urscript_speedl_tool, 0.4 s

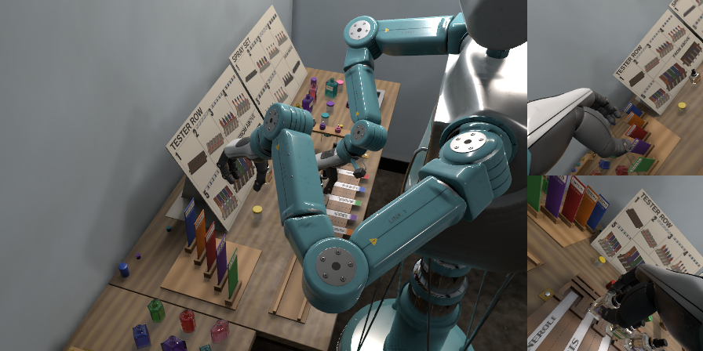R 146 933 977, 0 100 0, -95 -1 32, 20, tips 16 29 124, 24 64 126, 7 64 126. L -42 712 769, 0 100 0, 86 0 -51, 42, tips 15 -18 124, 24 -75 126, 6 -75 125. Base. Camera 1030, 0 67 74, 100 0 0

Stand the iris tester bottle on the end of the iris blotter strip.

speedl(in_tool([-0.005, -0.004, 0.038, -0.02, 0.01, 0.00]), a=5) # right
rq_move(240) # right
set_thumb([0.000, 0.000, 0.000]) # right
set_index([0.000, 0.000, 0.000]) # right
set_middle([0.000, 0.000, 0.000]) # right
speedl(in_tool([0.000, 0.000, 0.000, 0.00, 0.00, 0.00]), a=5) # left
rq_move(144) # left
set_thumb([0.000, 0.000, 0.000]) # left
set_index([0.000, 0.000, 0.000]) # left
set_middle([0.000, 0.000, 0.000]) # left
set_base([0.000, 0.000, 0.000])
